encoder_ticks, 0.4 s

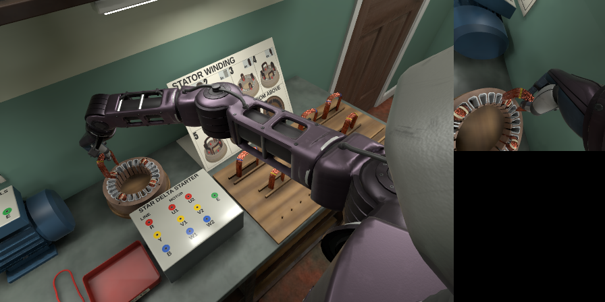R joints 83 25 -91 48 72 -51 15, 696 -184 144, -3 -13 -99, 98 21 -6, 0, tips 13 29 104, 14 45 105, 5 37 58, -8 35 51, -18 34 46. Torso joints 688. Base. Camera 159 64 674, 34 -58 -74, -88 -47 -4
2990,2336,1015,2599,2871,1463,2218,0,13,29,104,14,45,105,5,37,58,-8,35,51,-18,34,46,688,0,0,2048

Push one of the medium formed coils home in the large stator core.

2974,2323,1017,2573,2867,1481,2210,0,14,33,103,14,42,104,5,37,58,-8,35,51,-18,34,46,689,0,0,2048
